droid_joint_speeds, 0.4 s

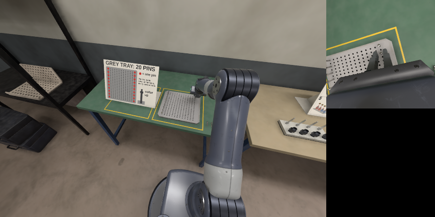R joints -9 50 71 -9 28 15, 704 81 63, 52 1 -85, 1 -100 0, 16. Torso joints 493. Base. Camera 16 173 665, 62 16 -77, 25 -97 0

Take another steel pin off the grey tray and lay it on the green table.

[-0.01, 0.04, 0.01, -0.03, -0.05, 0.04, 0.85, 0.000, 0.000, 0.000, 0.000]
